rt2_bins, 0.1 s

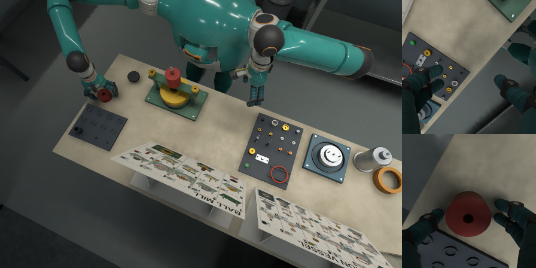R 457 -325 17, -1 0 -100, -63 78 1, 73, tips 0 -46 145, 12 45 146, -12 45 147. L 324 265 243, 0 0 -100, -83 -56 0, 73, tips 0 46 145, 12 -45 146, -12 -45 146. Base. Camera 756 271 917, -31 -13 -94, -39 92 0

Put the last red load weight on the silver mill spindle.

0 128 128 128 128 128 128 110 128 131 128 128 127 128 128 126 128 128 128 128 128 128 128 106 128 128 128 128 128 128 128 128 128 128 128 128
